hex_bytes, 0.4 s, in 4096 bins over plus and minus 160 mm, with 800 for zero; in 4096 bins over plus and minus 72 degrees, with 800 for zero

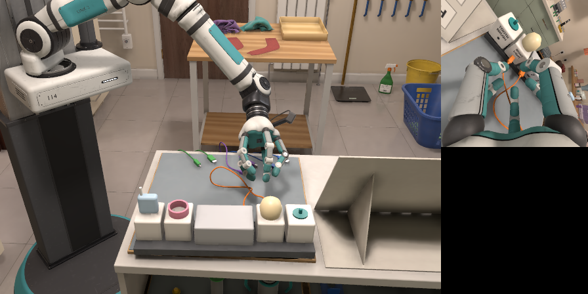R 101 600 847, 3 49 -87, -100 6 0, 44, tips 0 -30 147, 29 -9 147, 18 24 147, -18 24 146, -28 -9 146. Base. Camera 1560, 0 53 85, 100 0 0

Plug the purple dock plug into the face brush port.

5ED904550A5D6CE6D4B898007E9801800800800800800800800800800800800800800800800
